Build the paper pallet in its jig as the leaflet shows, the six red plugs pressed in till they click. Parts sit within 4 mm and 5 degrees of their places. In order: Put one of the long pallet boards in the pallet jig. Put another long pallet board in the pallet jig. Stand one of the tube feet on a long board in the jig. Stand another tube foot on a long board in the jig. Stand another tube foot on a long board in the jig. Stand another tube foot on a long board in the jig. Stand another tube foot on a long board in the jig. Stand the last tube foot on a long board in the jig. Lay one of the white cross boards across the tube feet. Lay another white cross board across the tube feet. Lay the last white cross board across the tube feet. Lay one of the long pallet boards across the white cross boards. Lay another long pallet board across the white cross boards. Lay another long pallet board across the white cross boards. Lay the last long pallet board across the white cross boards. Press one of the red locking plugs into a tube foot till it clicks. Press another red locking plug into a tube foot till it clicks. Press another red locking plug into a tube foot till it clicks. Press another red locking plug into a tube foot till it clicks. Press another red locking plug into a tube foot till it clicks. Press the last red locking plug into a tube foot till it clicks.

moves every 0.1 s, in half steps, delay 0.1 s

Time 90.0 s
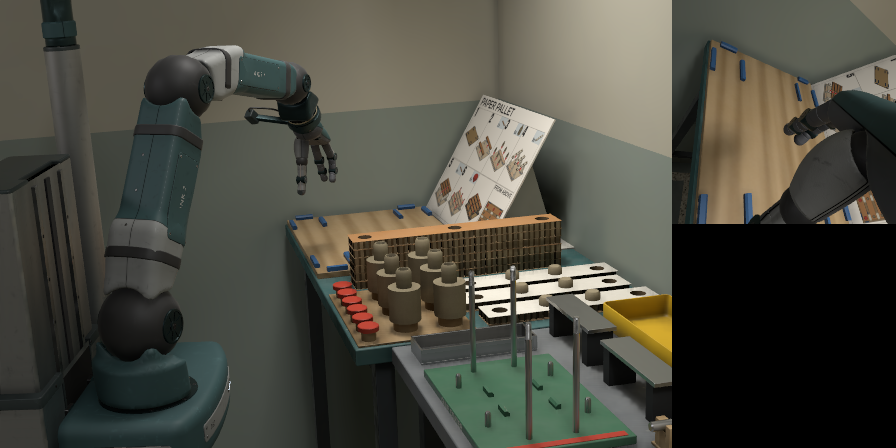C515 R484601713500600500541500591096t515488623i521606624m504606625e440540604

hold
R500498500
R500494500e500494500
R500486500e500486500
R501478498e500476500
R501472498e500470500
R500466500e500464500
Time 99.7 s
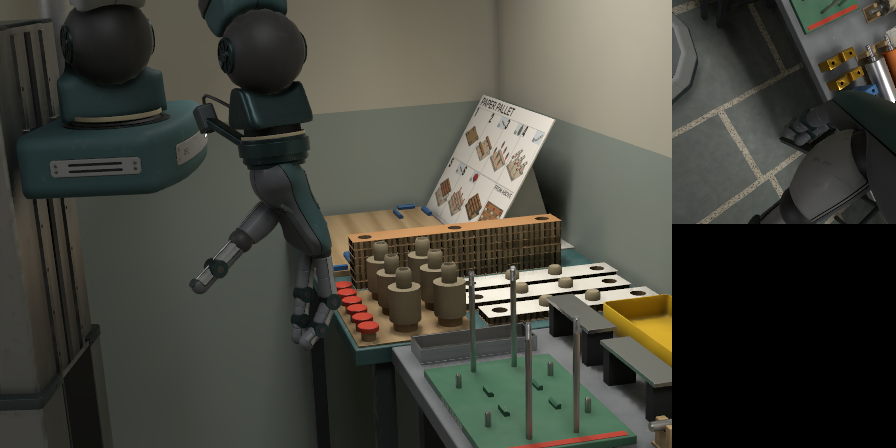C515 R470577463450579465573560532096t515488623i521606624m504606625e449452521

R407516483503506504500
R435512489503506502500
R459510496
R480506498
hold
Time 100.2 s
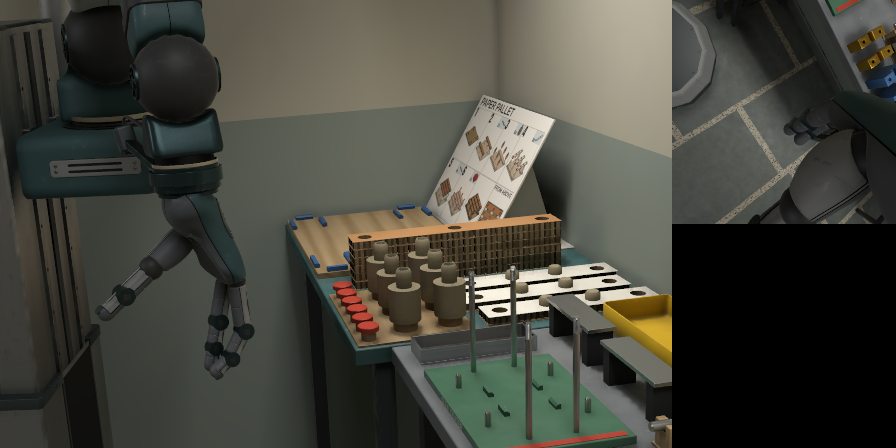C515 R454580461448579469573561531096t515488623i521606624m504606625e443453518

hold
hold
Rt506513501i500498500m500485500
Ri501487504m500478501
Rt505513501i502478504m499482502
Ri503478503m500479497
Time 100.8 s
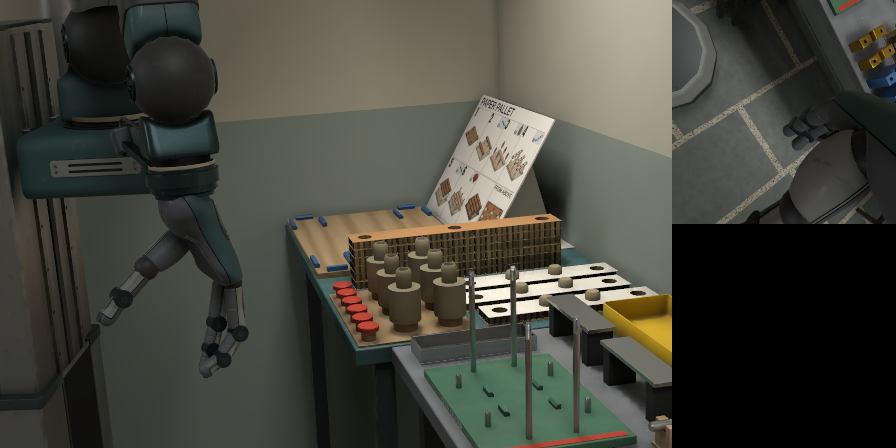C515 R454580461448579469573561531085t519498625i521602625m504594626e443453518

Ri501478502m500479496
Rt500501500i499478499m501480495
Rm501481493
Ri499488498m501482491
Ri499493499m500483490
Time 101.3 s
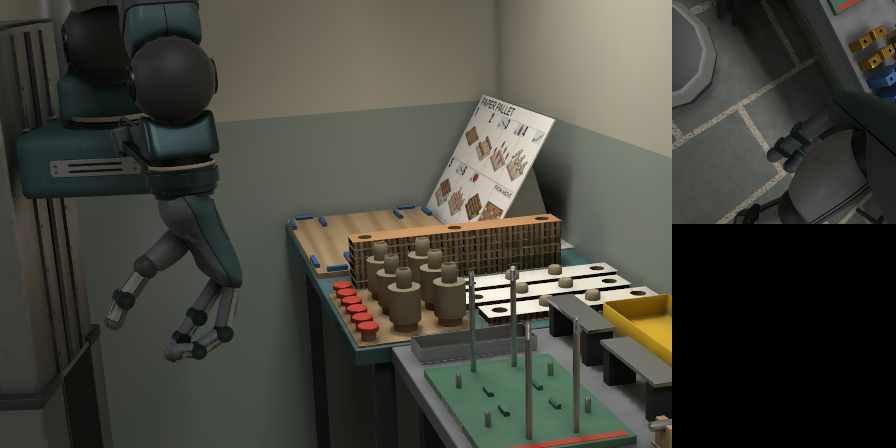C515 R454580461448579469573561531045t521504625i522564629m504563621e443453518

Ri499494498m500484488
Ri499495498m501486487
Ri500497499m501487486
Ri500496498m500489486
Ri500495497m500490485 B500500503
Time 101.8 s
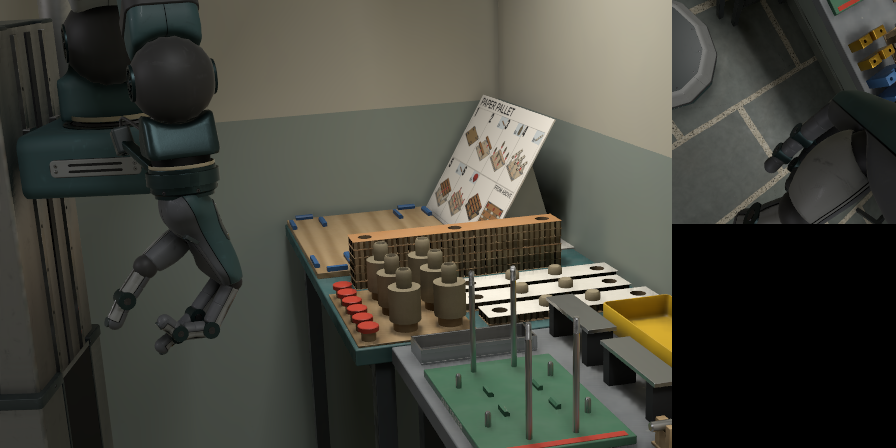C515 R454580461448579469573561531028t521504625i521555626m505538602e443453518

Rm500493486 B500500509
Ri500496497m500497489 B500500516
Ri499495496m500500492 B500500522
Ri499495496m500502494 B500500528
Ri499495496m500502494 B500500535
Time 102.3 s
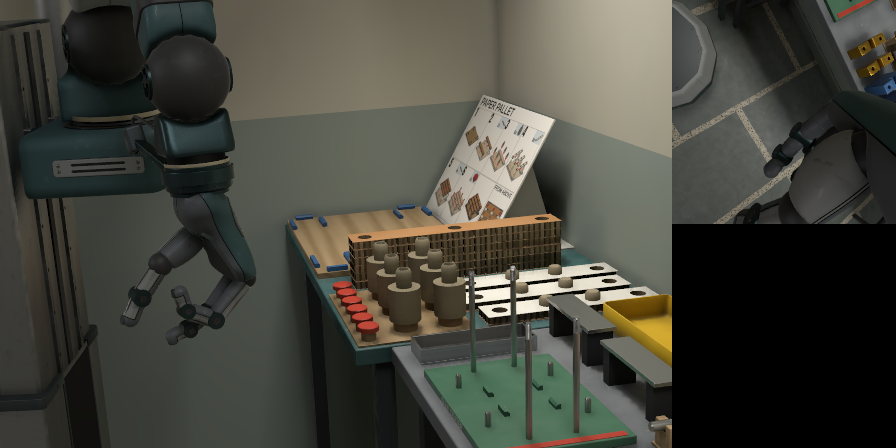C515 R459580463449579466572561534019t521503625i520546620m505528581e446453520

Ri500495495m500502494 B500500541
Ri500495495m500503494 B500500546
Ri500496495m500503495 B500500551
R502500501i500497495m500504495 B500500557
Ri500497496m500504496 B500500562
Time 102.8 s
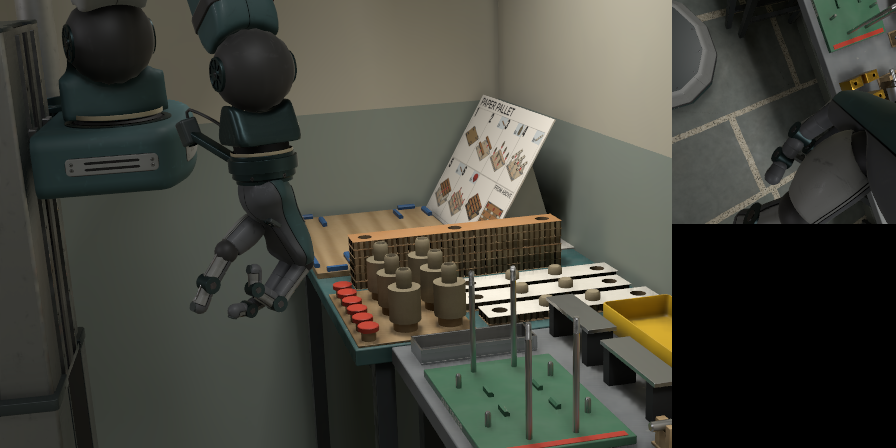C515 R476580473455579459565561545017t521503625i520539613m505533572e454453527

Rm500504496 B500500566
Rm500504496 B500500570
Rm500504496 B500500574
B500500578
B500500581
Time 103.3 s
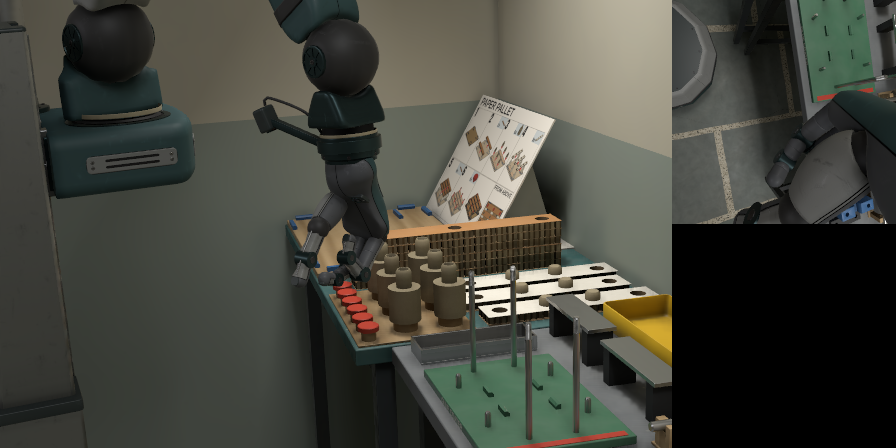C515 R496580490466579450554561559019t521504625i520536610m505539565e462453537

B500500584
B500500586
B500500587
B500500588
B500500589
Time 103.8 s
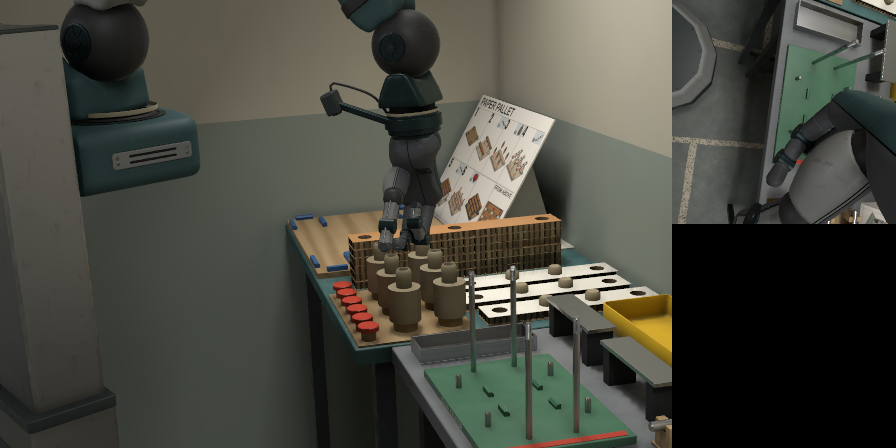C515 R516580519482579442534561572020t521503625i520536610m505540564e469453554

B500500590
R500498502 B500500590
B500500589
B500500588
B500500586
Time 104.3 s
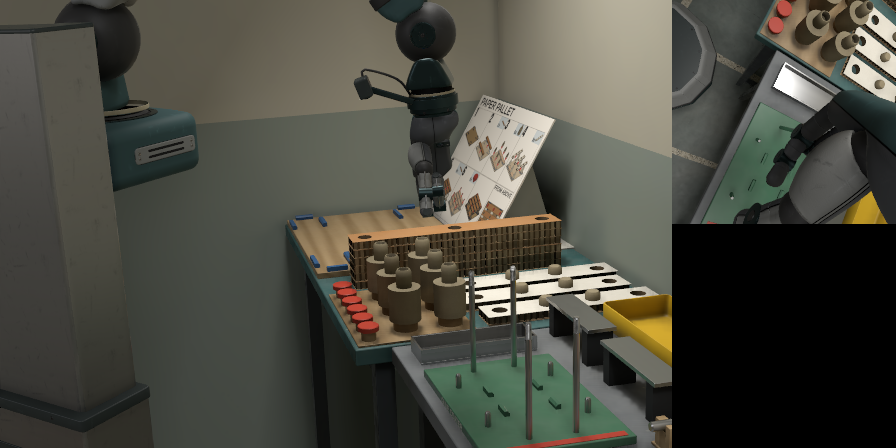C515 R527580556502579439509561579020t521503625i520536610m505540564e471453574

B500500584
B500500581
B500500578
B500500574
R501500498 B500500570
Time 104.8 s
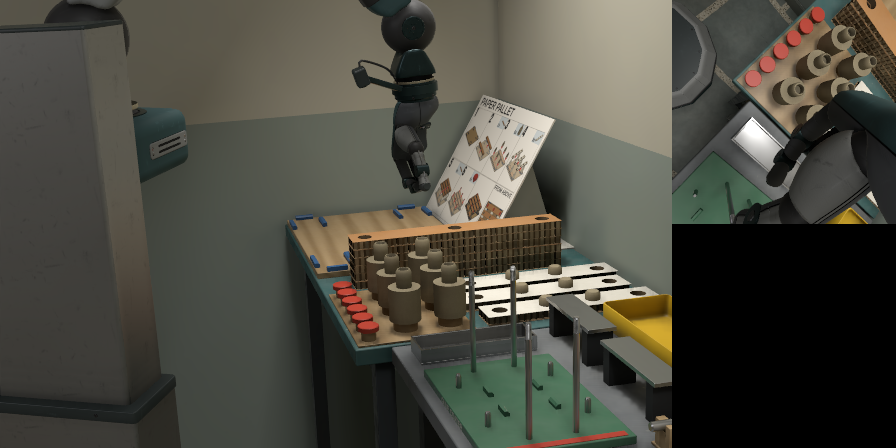C515 R525580591520579442485561578020t521503625i520536610m505540564e467453592

B500500566
B500500562
B500500557
B500500552
B500500546
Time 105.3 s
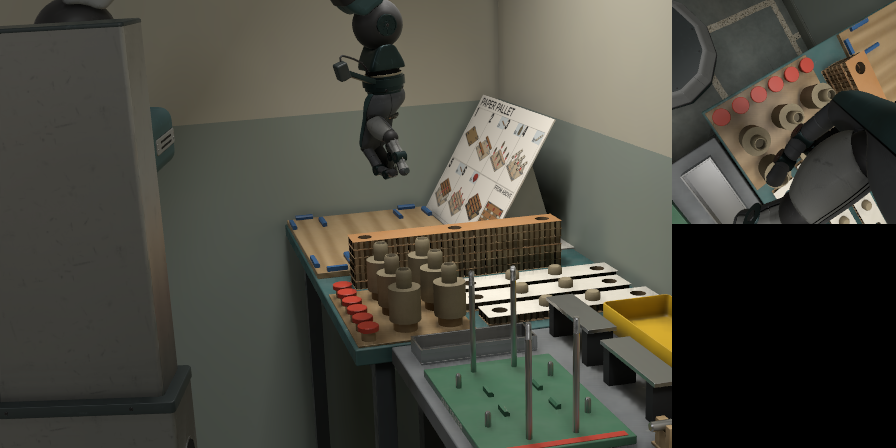C515 R516580619534579449466561572020t521503625i520536610m505540564e459453606

B500500540
B500500534
B500500528
R501500498 B500500522
B500500516
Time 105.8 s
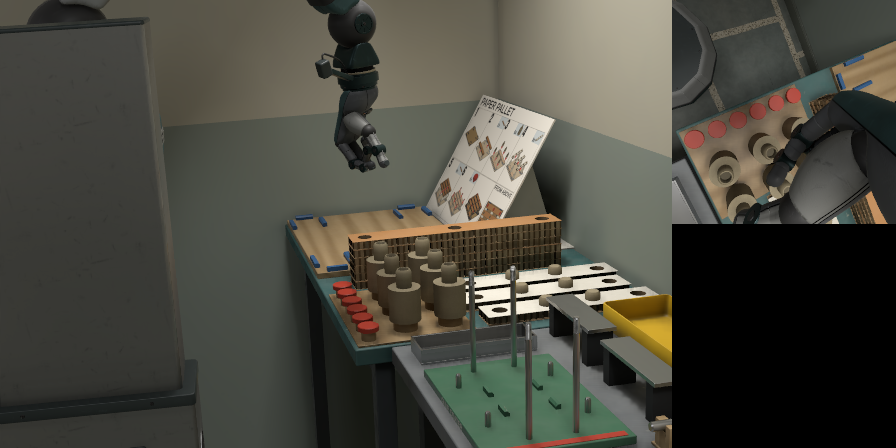C515 R510580632540579454457561567020t521503625i520536610m505540564e455453611

B500500509
B501500503
B507500500
B517500499
B527500499
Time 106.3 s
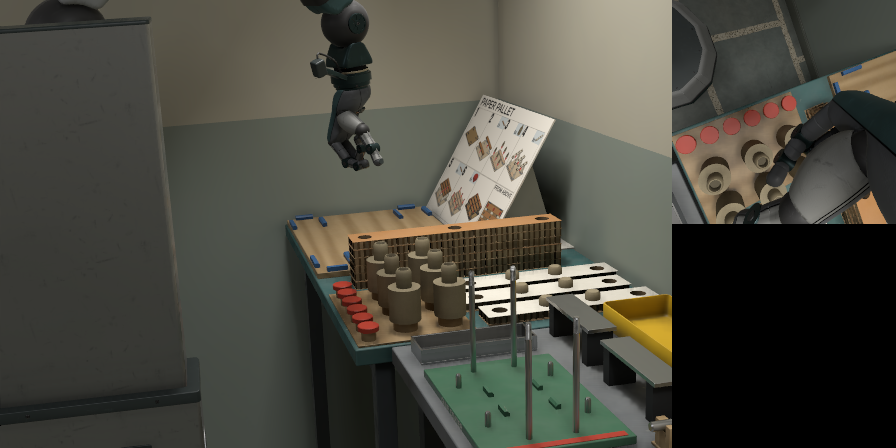C515 R508580636541579455455560566020t521503625i520536610m505540564e454453615

R499502504 B537500499
B546500499
B553500499
B559500499
B565500499
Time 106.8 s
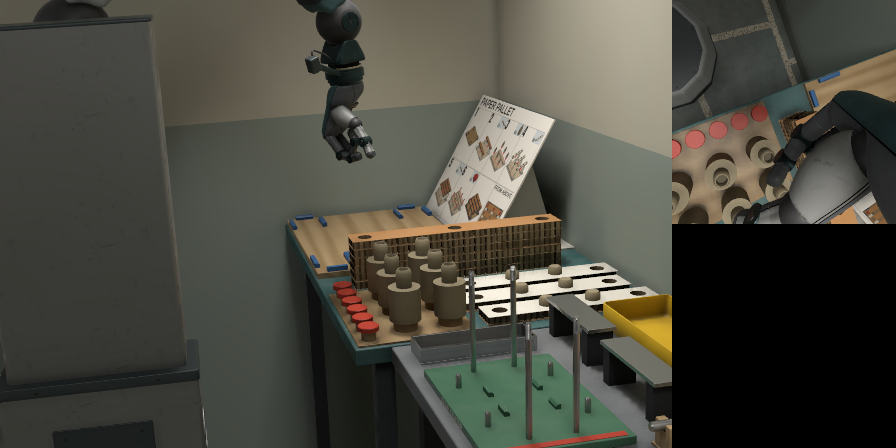C515 R505580658541579455456561566020t521503625i520536610m505540564e450453639

B569500499
B571500499
B572500499
B571500499
B569500499
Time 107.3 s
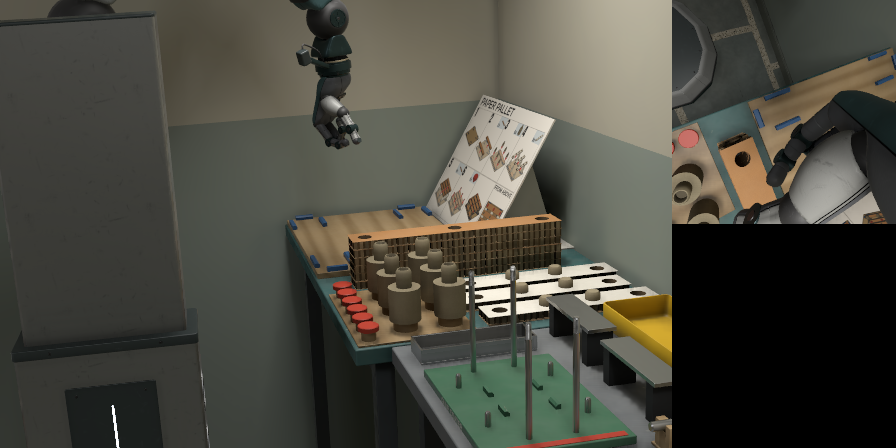C515 R500580690541579455456561566020t521503625i520536610m505540564e446453668

B565500499
B560500499
B553500499
B545500499
B537500500
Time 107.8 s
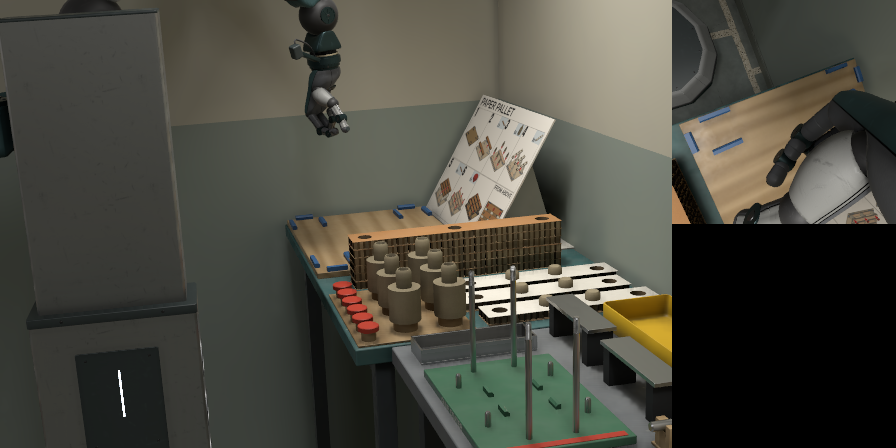C515 R495580724541579454456561566020t521503625i520536610m505540564e441453705

B528500500
B518500500
B508500499
B501500494
B499500483
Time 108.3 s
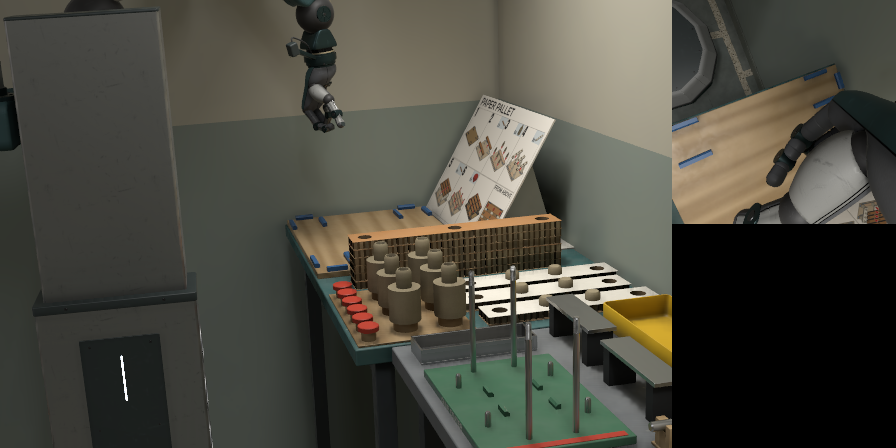C515 R494580735540579454456561566020t521503625i520536610m505540564e440453713

B499500468
B500500455
R500500500 B500500445
B500500436
R501500498 B500500428
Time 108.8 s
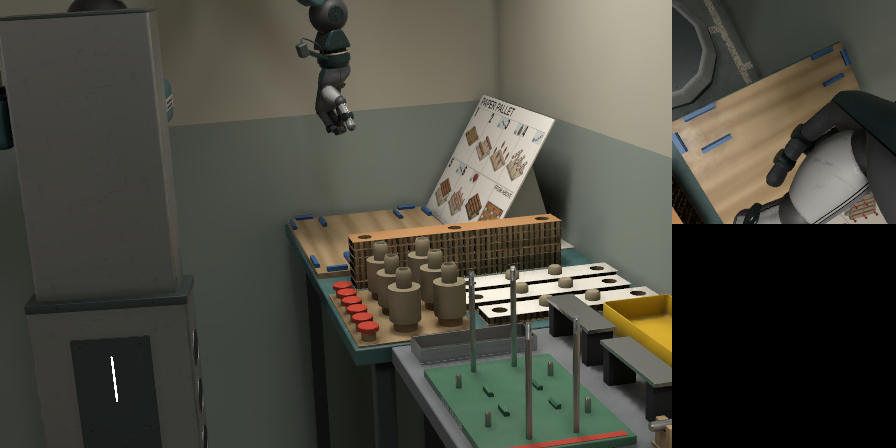C515 R502580719534579449466561572020t521503625i520536610m505540564e447453705

R501500498 B500500423
B500500421
B500500420
B500500422
B500500427
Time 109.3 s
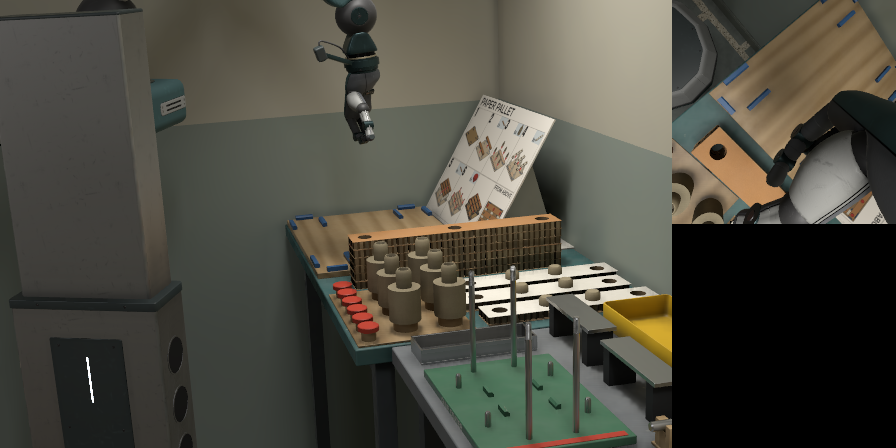C515 R512580687518579442487561579020t521503625i520536610m505540564e454453689

B500500434
B500500443
B500500454
B500500466
R500500502 B500500479
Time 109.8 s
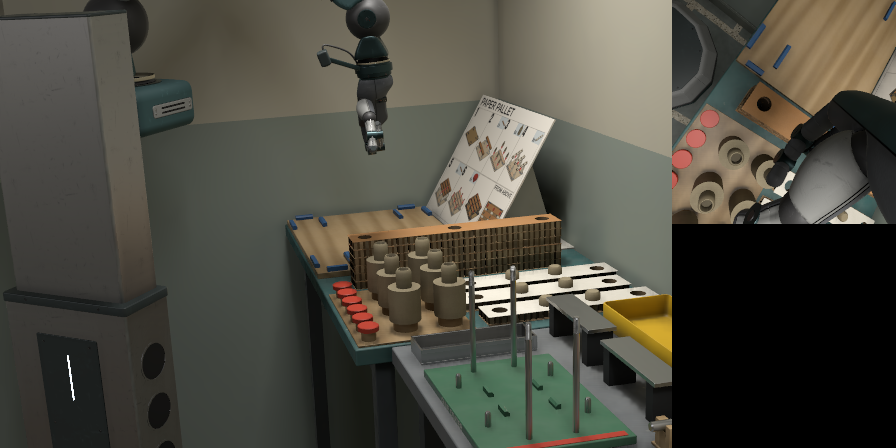C515 R513580664506579439503561579020t521503625i520536610m505540564e456453678

hold
R500500502
hold
hold
hold
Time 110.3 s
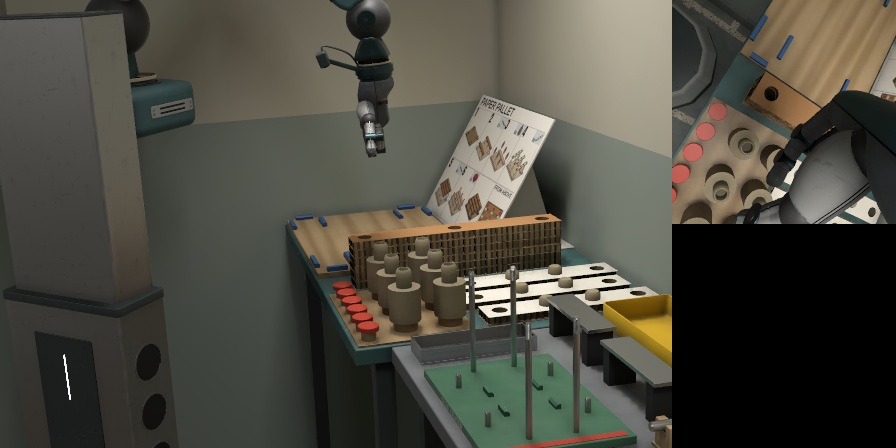C515 R512580660504579439506561579020t521503625i520536610m505540564e457453676

E498500
E484500
E459501
E427501
E396502
E369502
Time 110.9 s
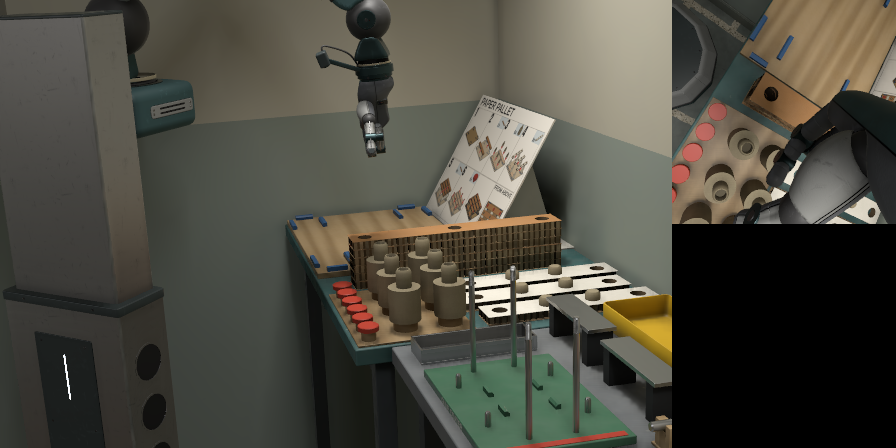C515 R512580660504579439506561579020t521503625i520536610m505540564e457453676

E350502
E339502
E338502
E346503
E364502
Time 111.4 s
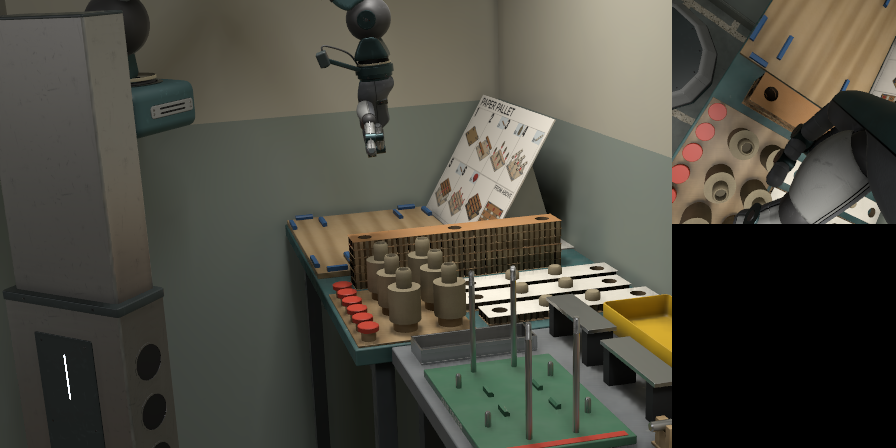C515 R512580660504579439506561579020t521503625i520536610m505540564e457453676

E389502
E421501
hold
hold
hold
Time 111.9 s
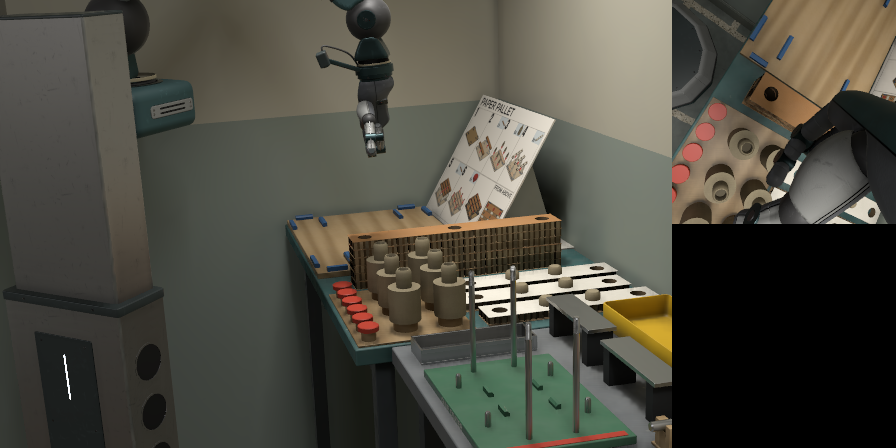C515 R512580660504579439506561579020t521503625i520536610m505540564e457453676

hold
hold
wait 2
R516514518500496500500
R533528541500492502500
R552546563499488504500
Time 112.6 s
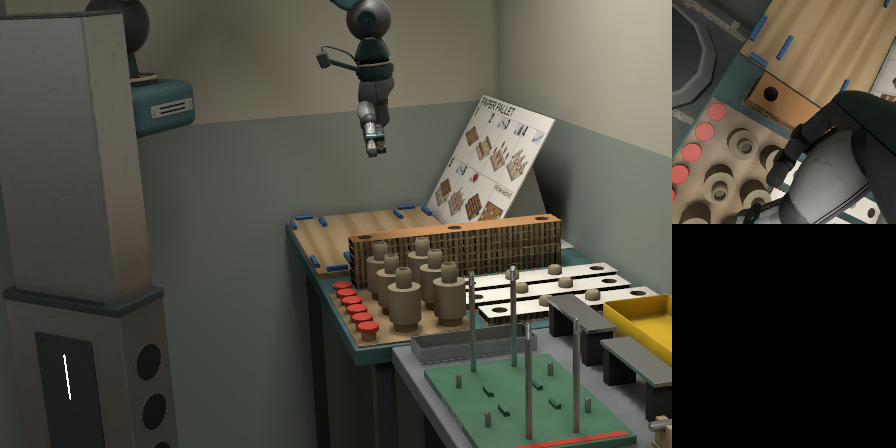C515 R514582663505579439505560580020t521503625i520536610m505540564e460456678

R567560577499486504500
R574570586499486504500
R573576590499486504500
R573578590500488502500
R575578590500488502500
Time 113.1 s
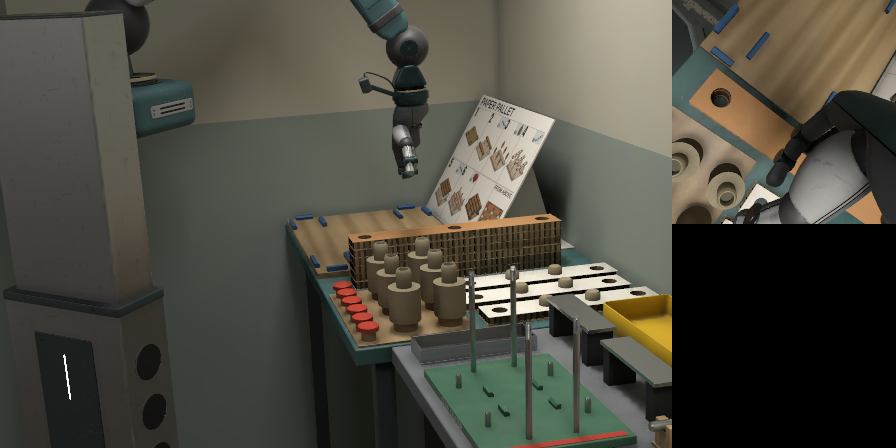C515 R532599683508580440492560579020t521503625i520536610m505540564e477476689

R576574586500490502500
R569570577500492502500
R546562550500494500500
R521550523
R505528505
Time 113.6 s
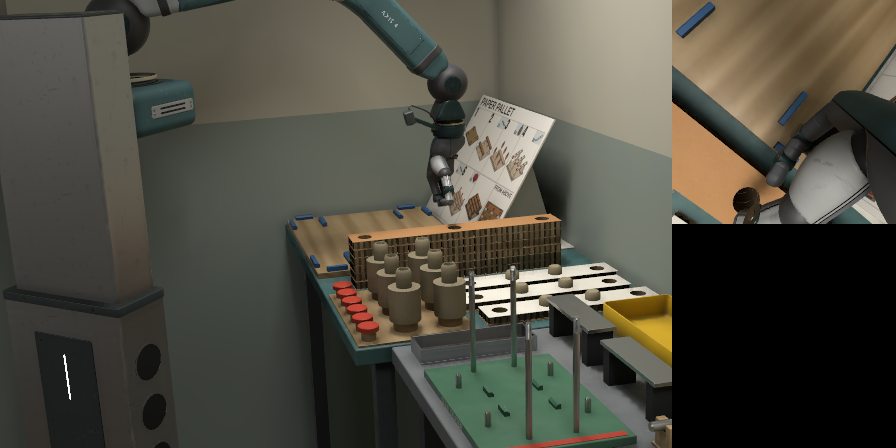C515 R547616701509580441486560579020t521503625i520536610m505540564e484498698

hold
R502500498
hold
R500502500t500499500
R500512498
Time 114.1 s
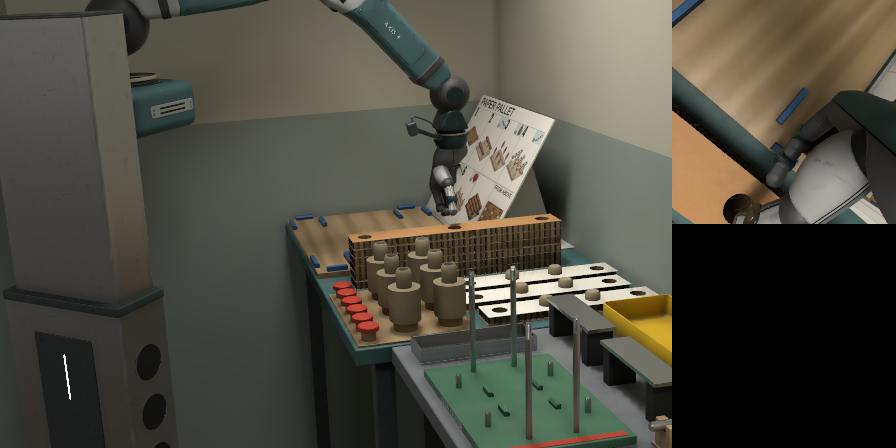C515 R548619701511580441486560579020t521503625i520536610m505540564e485501698

R502522496
R503526494
R501526496500502500500
R501516496
R501508494
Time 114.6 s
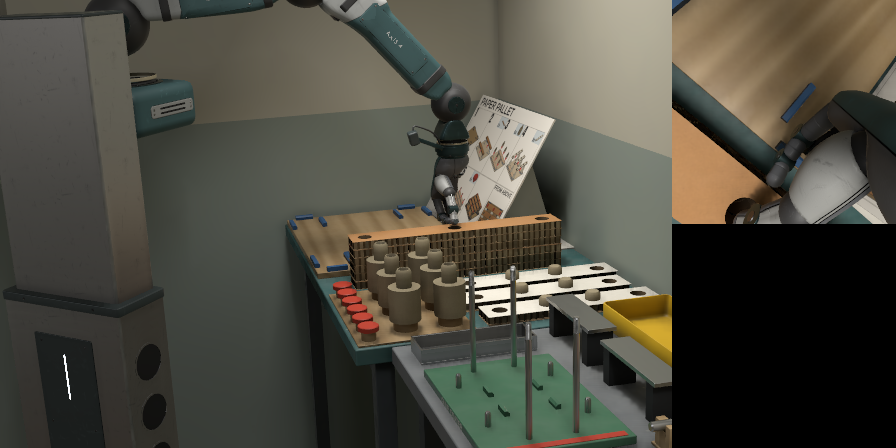C515 R548625700510580441486560579021t521503625i520536610m505540564e486506698

R503502494
R501502496
hold
hold
hold
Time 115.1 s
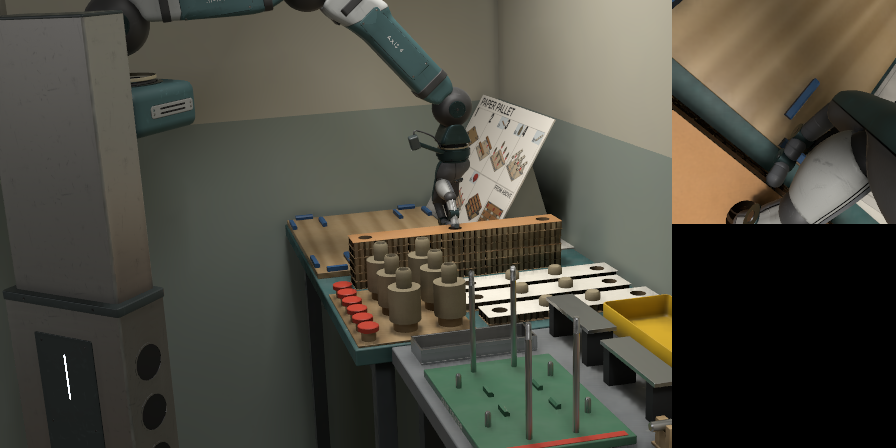C515 R549625699510580441486560579021t521502625i520536610m505540564e486507697

Rt498510501
Rt496508501
Rt497508501
Rt498508501
hold
Rt501507500i500500499
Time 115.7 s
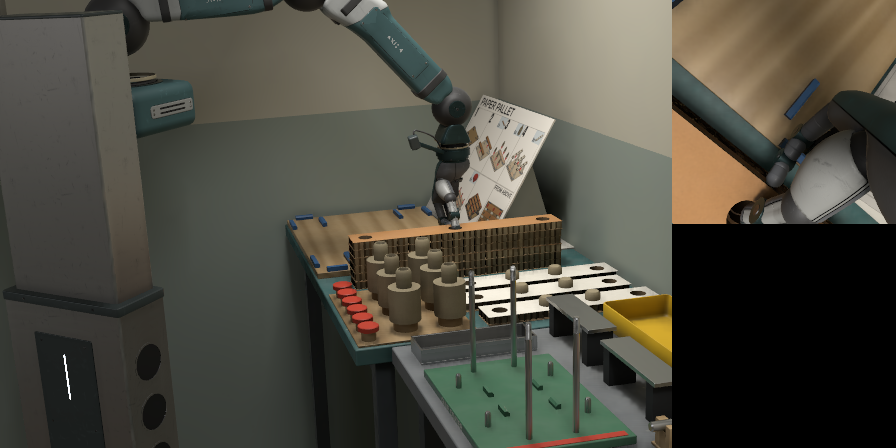C515 R549625699510580441487560579012t518511626i520537610m505540564e486507697

Rt501507500i500500499
Rt502507500
Rt502507500i500498499
Ri500497498
Ri500497499
R500502500
hold
R500498500
R498492500i500499499
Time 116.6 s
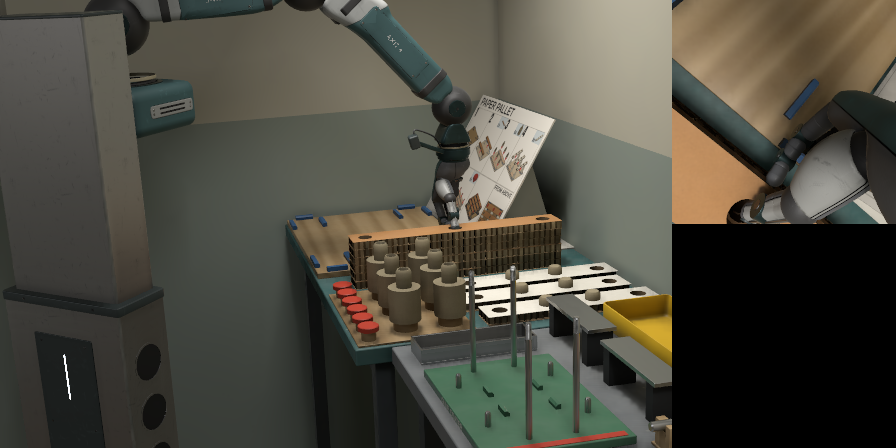C515 R549625699510580441486560579011t519512626i520537610m505540564e486507697

R486476496
R467458490
R431442485t502506500i500498498
R403438489500496500500i500497497
R399452519500474502500
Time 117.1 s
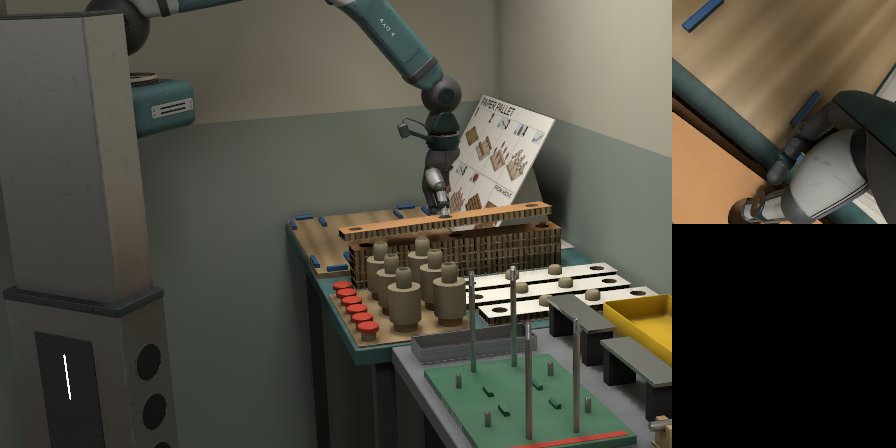C515 R542618698511580441487560579011t519514626i520538611m505540564e484494697

R411472551499450504500
R432490572499436504500
R450498578500432502500
R462502578500432502500
R470500577500432502500
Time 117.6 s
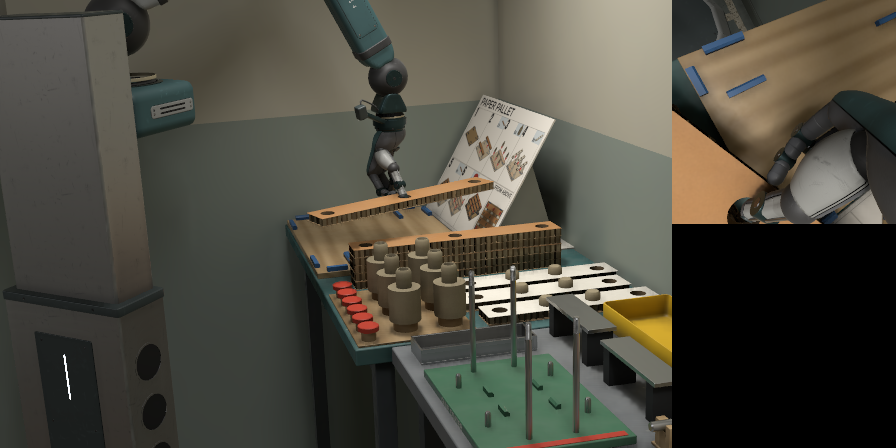C515 R521611712537580452451560563011t519514627i520538610m505540564e473477708

R482498580500432502500
R495498584500434502500
R513500590500434502500
R530500595500434502500
R548502595500440502500
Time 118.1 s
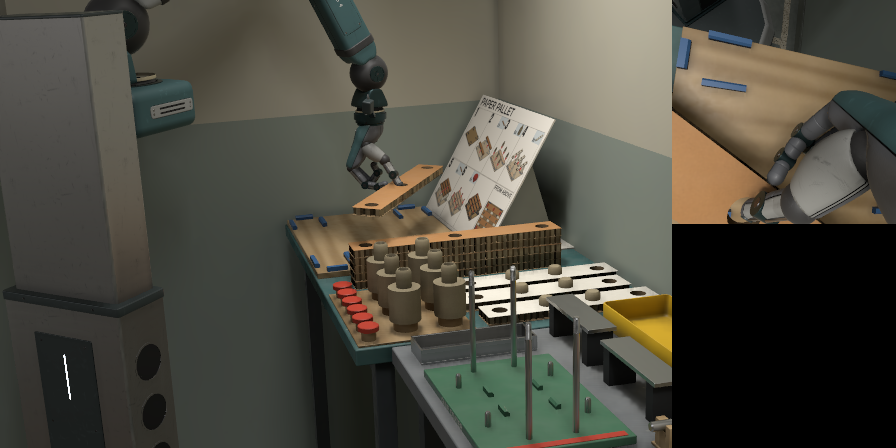C515 R520610736556581481423559523010t519514627i520538610m505540564e470480720

R559506592500446502500
R558534582500456500500
R548566569502466500500
R527588540502480500500
R510592515
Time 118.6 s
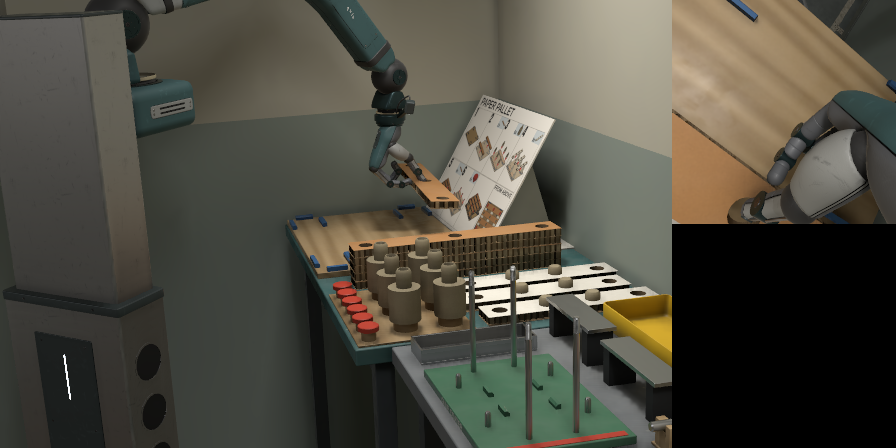C515 R533617756557582504418557492010t519514627i520538610m505540564e473496727

R502576500502498498500
R500554498
R500530498
hold
R500500498
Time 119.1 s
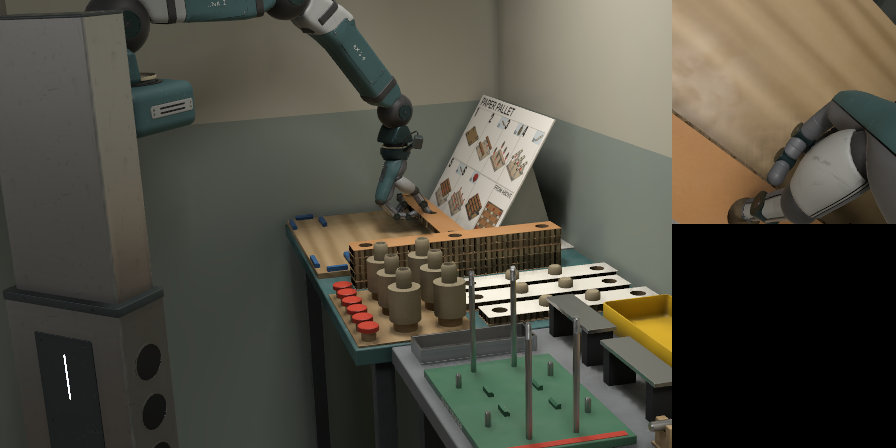C515 R534634759557582506419557489010t520514627i520538610m505540564e475512729

hold
hold
hold
R502506500505500495500
R502514502507500489500
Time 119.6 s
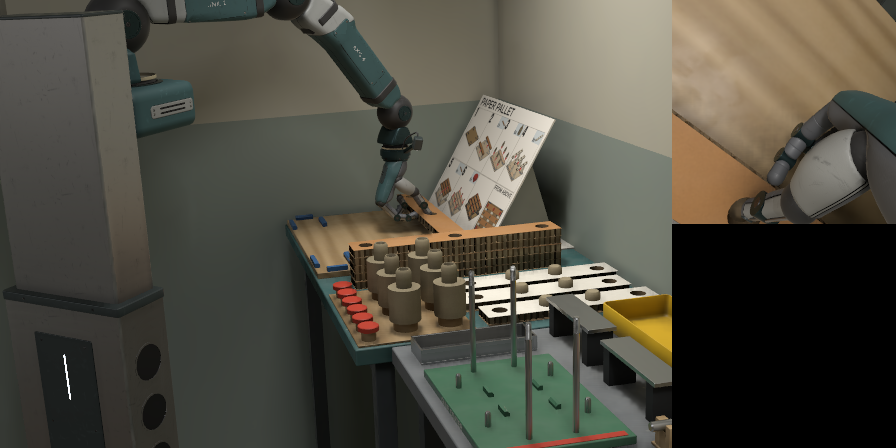C515 R534634758558581506419558489010t520514627i520538610m505540564e475512729

R502516502505498491500
R500518502
R500518500
R498516500
R494510501
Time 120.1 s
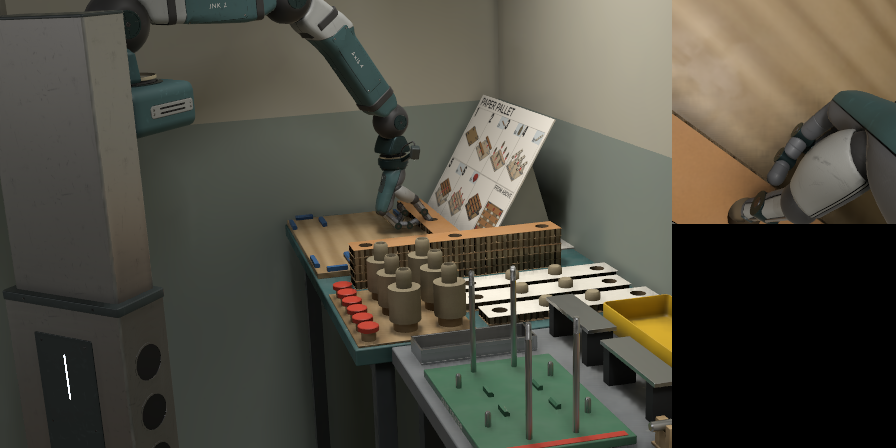C515 R535639759562578509422562490010t520514627i520538610m505540564e475514729

R494506501
R496502501
R498504500
R500502500
R500500500500500500500
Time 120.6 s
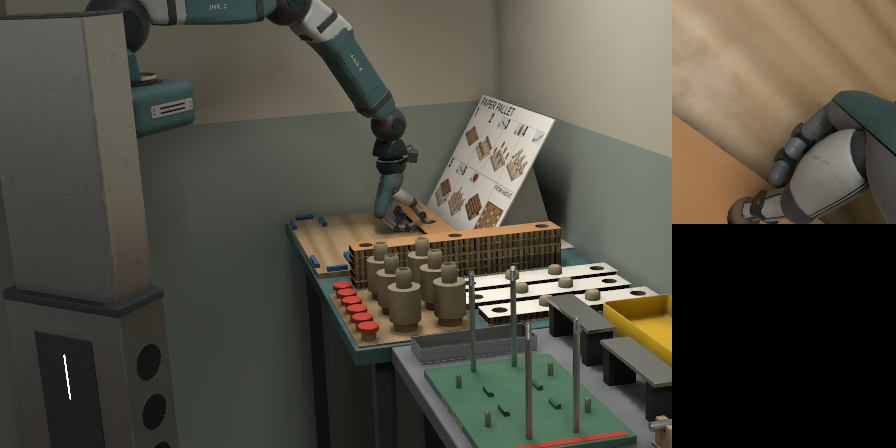C515 R534640759562578509422562490010t520514627i520538610m505540564e475514729

hold
hold
Rt503492500i500498500
hold
Rt503492499
Rt502492499i500499499
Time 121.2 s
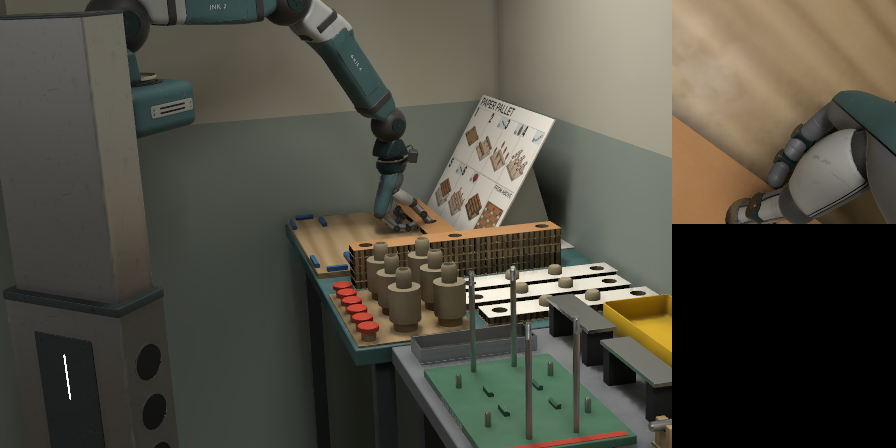C515 R534640759562578509422562490015t523508627i520536610m505540564e475514729

Rt500493499i500500499
Rt499493499
Rt498493499
Ri500501501
Rt499500500
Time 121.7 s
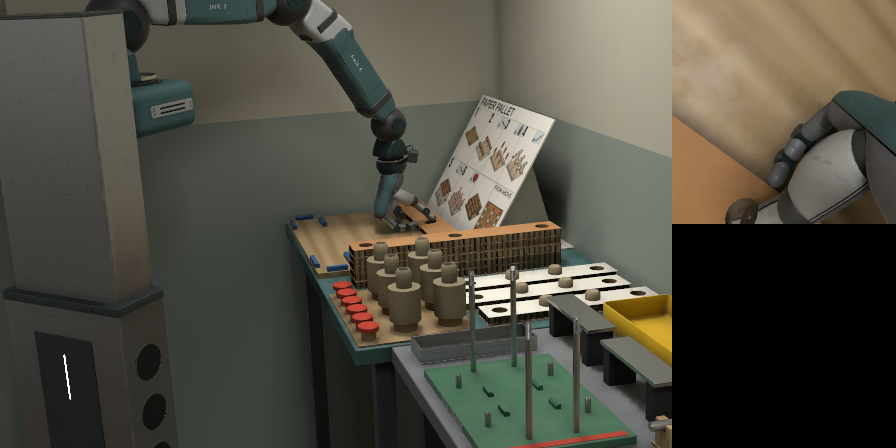C515 R534640759562578509422562490027t522496625i520536609m505540564e475514729

Rt499501500
Rt499500500
Rt499500500
Rt499499499
Rt498507501
Rt496508502
Rt496508501
Rt497508501
Rt499508501
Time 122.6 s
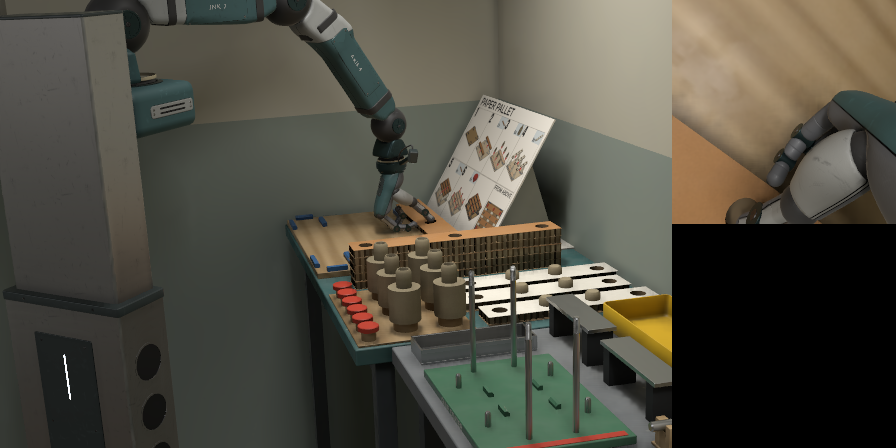C515 R534640759562578509422562490018t517505626i520537610m505540564e475514729

Rt500507501
Rt501508501
Rt501508500
R500502500t502508500i500499499
hold
Ri500498498
Ri500497498
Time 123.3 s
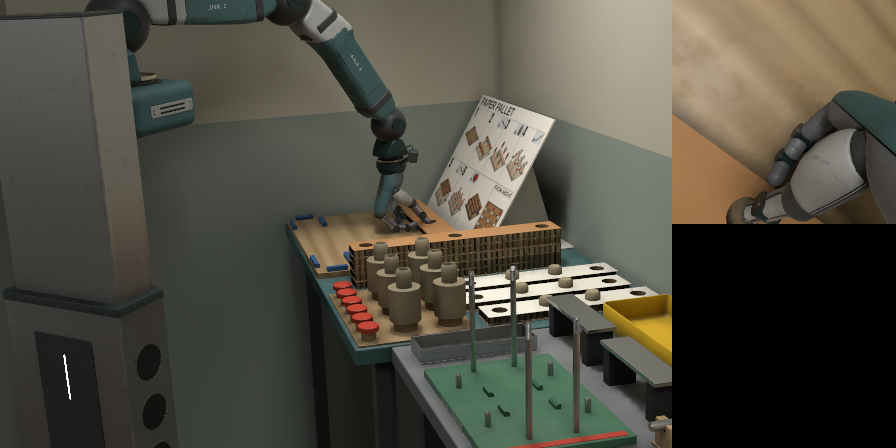C515 R534640759562578509423563490011t519513627i520537610m505540564e475514729

hold
R498500502
hold
R498500500
R499500496
R500500498
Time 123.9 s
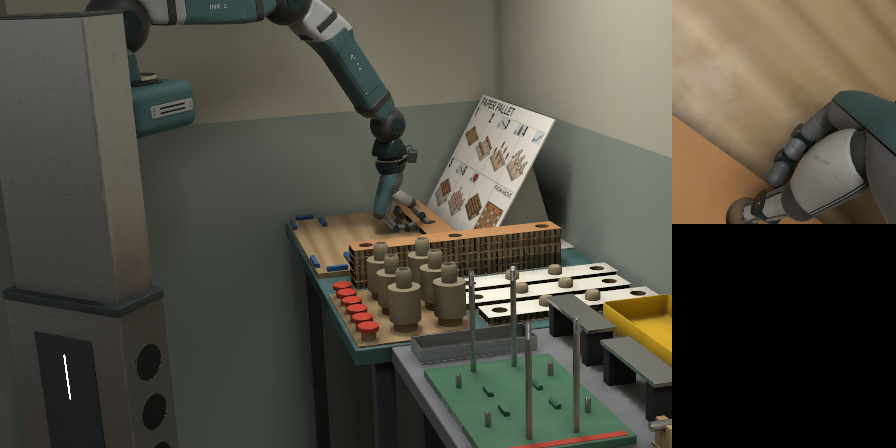C515 R533640759562578509422562490010t519513627i520536609m505540564e475514729

R502500502
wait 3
Rt503498500i500501501
hold
Rt503499499
Rt503499500
R500500498t501500500
hold
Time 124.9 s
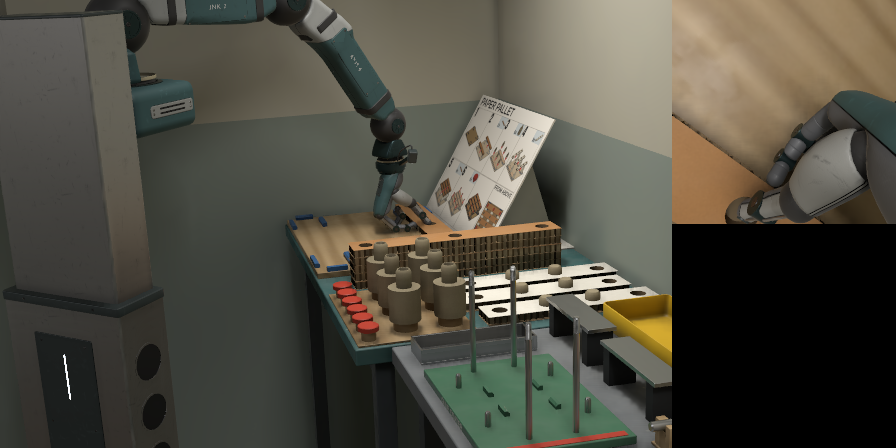C515 R534640759562578509423562490012t523511627i520537610m505540564e475514730

Rt499500500
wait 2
R498500500
R494494499
R494470499
R496440499
